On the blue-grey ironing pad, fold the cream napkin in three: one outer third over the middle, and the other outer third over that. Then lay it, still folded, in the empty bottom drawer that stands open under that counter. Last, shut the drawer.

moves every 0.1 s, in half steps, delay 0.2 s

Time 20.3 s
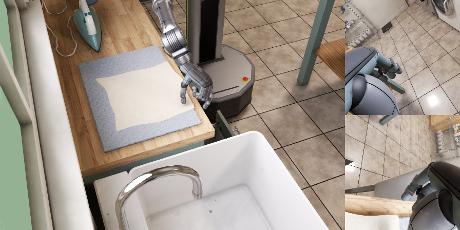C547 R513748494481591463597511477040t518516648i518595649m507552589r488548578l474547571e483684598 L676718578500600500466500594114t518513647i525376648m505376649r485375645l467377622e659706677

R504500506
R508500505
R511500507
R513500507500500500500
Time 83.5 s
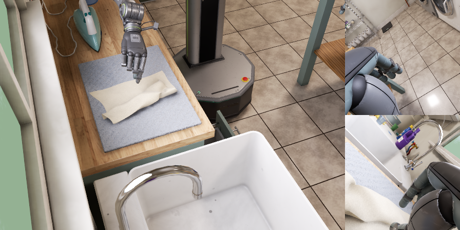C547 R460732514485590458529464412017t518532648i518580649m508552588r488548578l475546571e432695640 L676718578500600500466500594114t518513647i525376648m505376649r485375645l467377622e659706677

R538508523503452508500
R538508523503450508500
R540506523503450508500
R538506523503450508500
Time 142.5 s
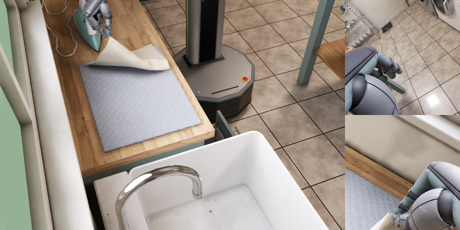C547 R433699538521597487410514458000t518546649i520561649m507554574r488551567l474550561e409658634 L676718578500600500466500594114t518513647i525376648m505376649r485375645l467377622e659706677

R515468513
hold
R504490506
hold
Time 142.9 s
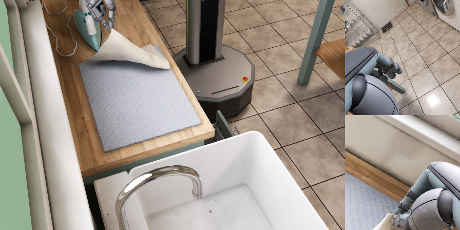C547 R436692540517597485410509458000t518546649i520561649m507554574r488551567l474550561e408656633 L676718578500600500466500594114t518513647i525376648m505376649r485375645l467377622e659706677

hold
hold
hold
hold
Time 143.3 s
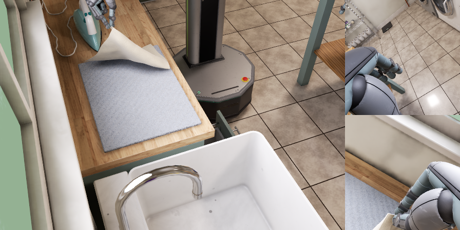C547 R436691540517597485410509458000t518546649i520561649m507554574r488551567l474550561e408655633 L676718578500600500466500594114t518513647i525376648m505376649r485375645l467377622e659706677

hold
R494510496
R489524489500500498500
R483538481502500498500
R478546476502500496500
R476550474502500496500
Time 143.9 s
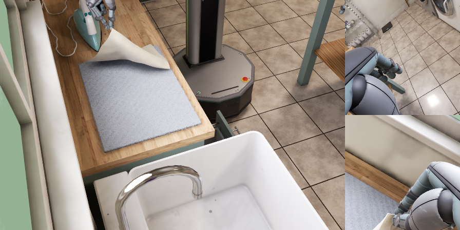C547 R435692539517597485410509458000t518546649i520561649m507554574r488551567l474550561e409656633 L676718578500600500466500594114t518513647i525376648m505376649r485375645l467377622e659706677

R476552472502500496500
R476554472502500494500
R476554472
R476554472502500494500
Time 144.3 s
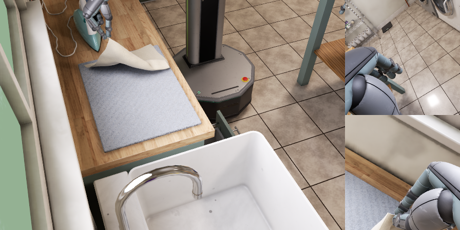C547 R432700535520597487410512458000t518546649i520561649m507554574r488551567l474550561e411661632 L676718578500600500466500594114t518513647i525376648m505376649r485375645l467377622e659706677

R476554472
R478554470502500496500
R479554467500498498500
R485552467
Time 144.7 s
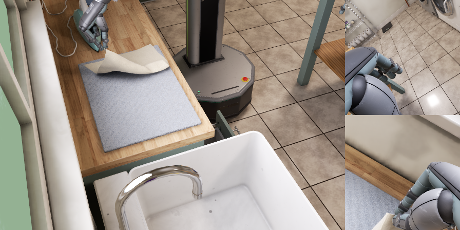C547 R428709530523597488411516458000t518546649i520561649m507554574r488551567l474550561e415666631 L676718578500600500466500594114t518513647i525376648m505376649r485375645l467377622e659706677

R489552465498496500500
R491552463498496500500
R491552463498496500500
R490554469500496500500
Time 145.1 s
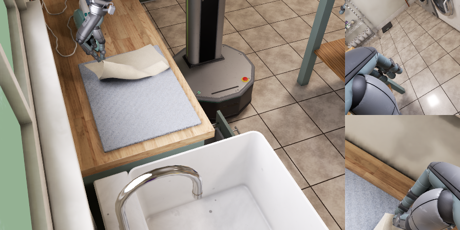C547 R425718525525596489411518457000t518546649i520561649m507554574r488551567l474550561e420671628 L676718578500600500466500594114t518513647i525376648m505376649r485375645l467377622e659706677

R488552479502496498500
R486546503504500496500
R484536525505502492500
R485526541505504492500
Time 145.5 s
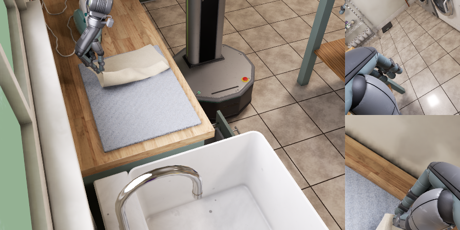C547 R424727519526596490413519455000t518546649i520561649m507554574r488551567l474550561e425675624 L676718578500600500466500594114t518513647i525376648m505376649r485375645l467377622e659706677

R487518543505504492500
R490508533
R495502518
R499500510502500498500
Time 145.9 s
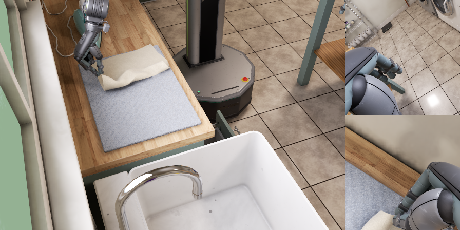C547 R421733523530595493413524457000t518546649i520561649m507554574r488551567l474550561e424675626 L676718578500600500466500594114t518513647i525376648m505376649r485375645l467377622e659706677

R502498504
hold
hold
R495502514500502498500
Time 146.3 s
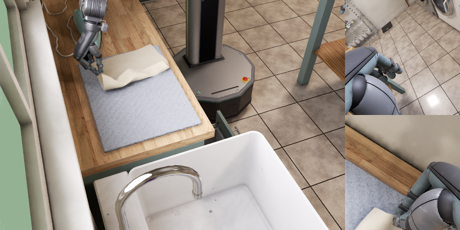C547 R421733525531595494413526458000t518546649i520561649m507554574r488551567l474550561e422675628 L676718578500600500466500594114t518513647i525376648m505376649r485375645l467377622e659706677

R490508525502502494500
R486514533501502492500
R485516537501502490500
R483518537501502490500
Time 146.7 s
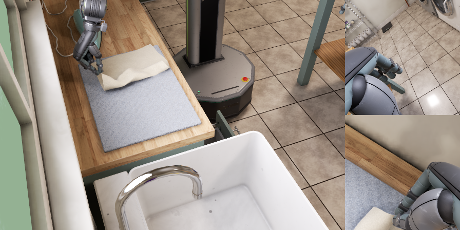C547 R420734526532595494413527458000t518546649i520561649m507554574r488551567l474550561e422675629 L676718578500600500466500594114t518513647i525376648m505376649r485375645l467377622e659706677

R483518537503504490500
R483518537501504488500
R485520535501504486500
R483524535499504484500
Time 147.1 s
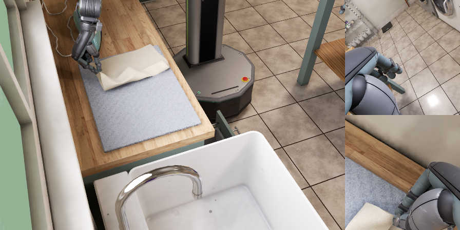C547 R418737532537593495414532459000t518546649i520561649m507554574r488551567l474550561e418674633 L676718578500600500466500594114t518513647i525376648m505376649r485375645l467377622e659706677

R482524531499502484500
R482524531499502484500
R484520527499502486500
R489514519499502490500
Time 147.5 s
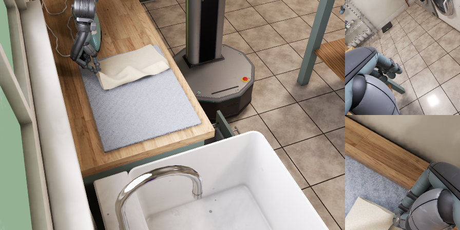C547 R415741537544589494416539461000t518546649i520561649m507554574r488551567l474550561e414673638 L676718578500600500466500594114t518513647i525376648m505376649r485375645l467377622e659706677

hold
hold
hold
hold
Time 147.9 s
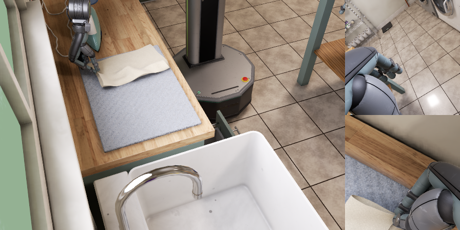C547 R414744540550586493419544462000t518546649i520561649m507554574r488551567l474550561e413673640 L676718578500600500466500594114t518513647i525376648m505376649r485375645l467377622e659706677

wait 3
Rt501508497i500495498m500499503r500499502l501499502
Rt501497499i499507500m500499507r500498505l501497504
R502496504t500489499i497519501m500497510r500499507l501498508
Rt501488500i498517500m500499507r500499505l500499505
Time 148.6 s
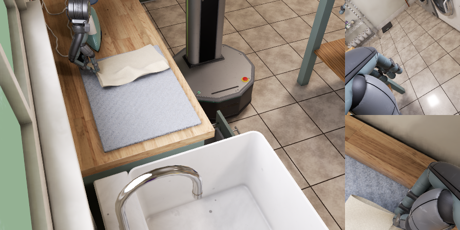C547 R413744540550586493419544462000t517546648i520562650m507553576r488550568l474549562e413673640 L676718578500600500466500594114t518513647i525376648m505376649r485375645l467377622e659706677

Ri499512500l500500503
Ri500503499m500500503r500500502l500500502
Rm500500503r500500502
Rr500500502l501500502
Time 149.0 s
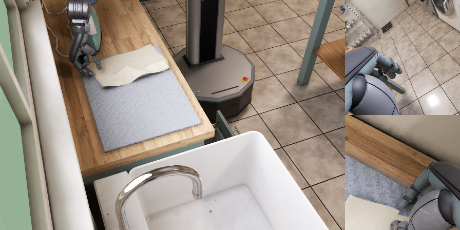C547 R414744540550586493419544462013t518534648i518578649m507551584r488549574l474547568e412673640 L676718578500600500466500594114t518513647i525376648m505376649r485375645l467377622e659706677

Rm500501502r500500502l501500502
hold
Ri500499500r500499502
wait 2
R498472502498494506500
R498448504499488512500
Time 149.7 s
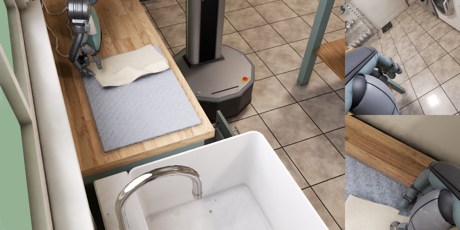C547 R413744540550586493419544462014t518533648i518578649m508552588r488548578l475547571e412673640 L676718578500600500466500594114t518513647i525376648m505376649r485375645l467377622e659706677

R513424509499482518500
R531418516502478520500
R546430519502472524500
R552450518502468530500
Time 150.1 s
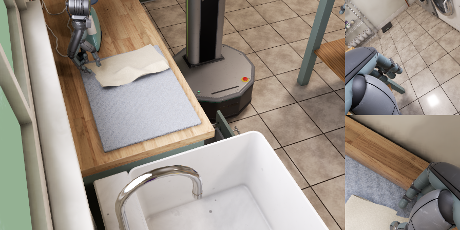C547 R413739540546589495418540458014t518533648i518578649m508552588r488548578l475547571e410670641 L676718578500600500466500594114t518513647i525376648m505376649r485375645l467377622e659706677

R556468518504464532500
R559476518505462534500
R566478519503462534500
R572480523503462534500
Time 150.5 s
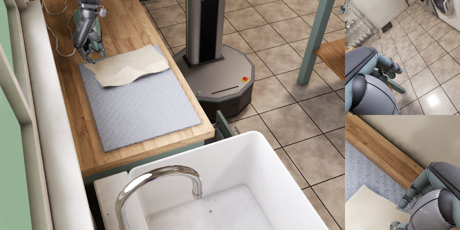C547 R420730543532595502421528445014t518533648i518578649m508552588r488548578l475547571e408668642 L676718578500600500466500594114t518513647i525376648m505376649r485375645l467377622e659706677

R578478526503462534500
R582480528503462534500
R582480528503462534500
R582482528503462534500
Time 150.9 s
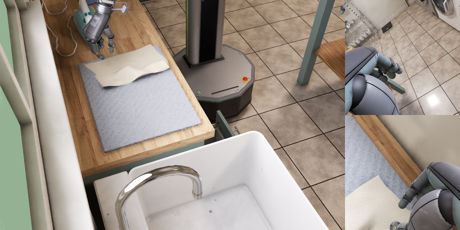C547 R429727546513599509430515430014t518533648i518578649m508552588r488548578l475547571e411673642 L676718578500600500466500594114t518513647i525376648m505376649r485375645l467377622e659706677

R582482526505462534500
R582486526505462534500
R580490526505462534500
R578494526503462534500
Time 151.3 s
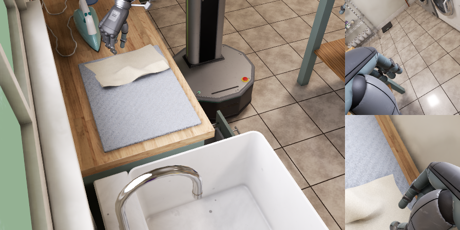C547 R441725550492599510444504417014t518533648i518578649m508552588r488548578l475547571e418683642 L676718578500600500466500594114t518513647i525376648m505376649r485375645l467377622e659706677

R576496524503462534500
R574498524503462534500
R572502525503464536500
R570506523503464536500
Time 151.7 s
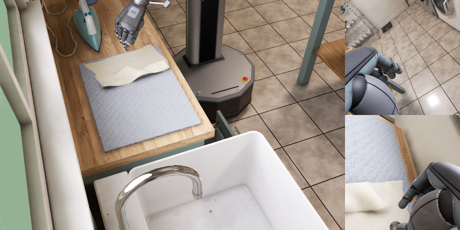C547 R452723554472596508462497407014t518533648i518578649m508552588r488548578l475547571e430696642 L676718578500600500466500594114t518513647i525376648m505376649r485375645l467377622e659706676

R568510523503464536500
R568510523503462534500
R566514523503462534500
R564514523503462536500
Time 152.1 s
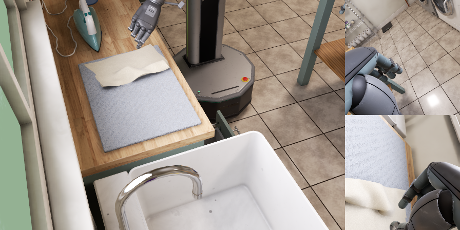C547 R462724556453588502482493402014t518533648i518578649m508552588r488548578l475547571e446709646 L676718578500600500466500594114t518513647i525376648m505376649r485375645l467377622e659706676

R564516523503462536500
R562514521503462536500
R558514522503462536500
R554514520503462536500
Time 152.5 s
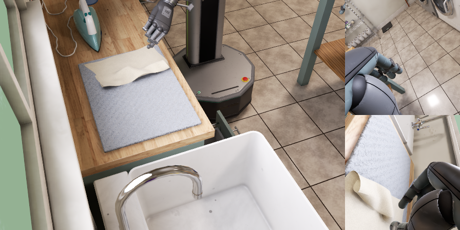C547 R472726559438578492504493400014t518533648i518578649m508552588r488548578l475547571e462719654 L676718578500600500466500594114t518513647i525376648m505376649r485375645l467377622e659706676

R550516518501462534500
R545516517501462534500
R539518517501462534500
R537522513503462534500
